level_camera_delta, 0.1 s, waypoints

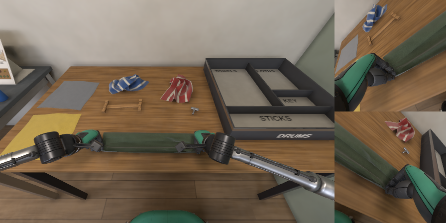R 123 515 254, 0 100 -5, 0 5 100, 0, tips 14 41 126, 18 51 126, 4 49 127, -13 47 122, -28 49 109. L -283 515 256, 0 100 -5, 0 -5 -100, 0, tips 15 -48 124, 24 -55 126, 3 -49 126, -13 -47 122, -28 -49 109. Base. Head 0 43. Camera 536, 0 74 67, 100 0 0

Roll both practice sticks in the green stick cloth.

R501489503501500500500t504527489i501485494m500493496r500500500l500501500 L499490503501500500500t503477490i497515494m501507496r500500500l500500500 B500499500 E501500
